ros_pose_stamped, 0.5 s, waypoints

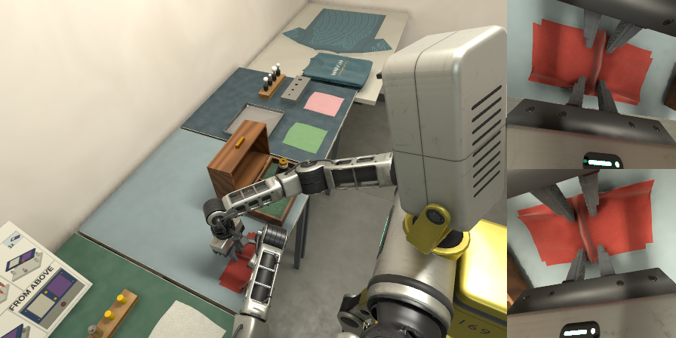R 476 29 15, -22 0 -98, 0 100 0, 23. L 405 28 16, 30 0 -95, 0 -100 0, 23. Base. Camera 158 388 910, 36 -58 -73, -88 -47 -6
right_pose: {position: {x: 0.4762, y: 0.0287, z: 0.0153}, orientation: {x: -0.002, y: -0.994, z: 0.001, w: 0.109}}
right_gripper: {position: 0.0228}
left_pose: {position: {x: 0.4052, y: 0.0282, z: 0.0161}, orientation: {x: 0.989, y: 0.001, z: 0.151, w: 0.001}}
left_gripper: {position: 0.0233}
base: {forward: 0.0000, left: 0.0000, turn_left: 0.000}

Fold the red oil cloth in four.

right_pose: {position: {x: 0.4755, y: 0.0284, z: 0.0112}, orientation: {x: 0.000, y: -0.994, z: 0.003, w: 0.109}}
right_gripper: {position: 0.0334}
left_pose: {position: {x: 0.4053, y: 0.0287, z: 0.0131}, orientation: {x: 0.989, y: 0.001, z: 0.146, w: 0.001}}
left_gripper: {position: 0.0331}
